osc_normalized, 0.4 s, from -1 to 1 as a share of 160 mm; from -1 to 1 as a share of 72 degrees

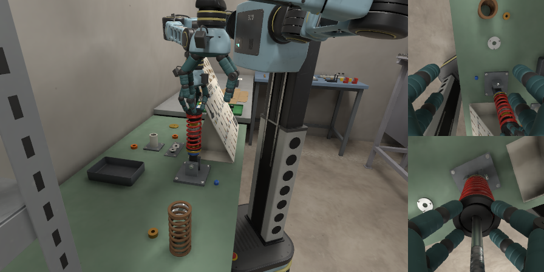R 340 83 278, 0 0 -100, -80 -61 0, 29, tips 20 -22 129, 19 24 130, -19 24 130, -19 -22 130. L 378 341 393, 0 -1 -100, 84 -55 0, 77, tips 19 47 131, 19 -47 131, -19 -47 131, -19 47 131. Base. Camera 550 828 511, -29 -87 -40, -95 31 3

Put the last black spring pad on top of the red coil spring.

[-0.004, -0.001, -0.004, 0.000, 0.000, 0.000, 0.31, 0.002, -0.185, 0.053, 0.000, 0.231, 0.090, 0.000, 0.231, 0.090, 0.000, -0.241, 0.091, 0.000, 0.000, 0.000, 0.000, 0.000, 0.000, -0.38, 0.000, 0.000, 0.000, 0.000, 0.000, 0.000, 0.000, 0.000, 0.000, 0.000, 0.000, 0.000, 0.000, 0.000, 0.000]
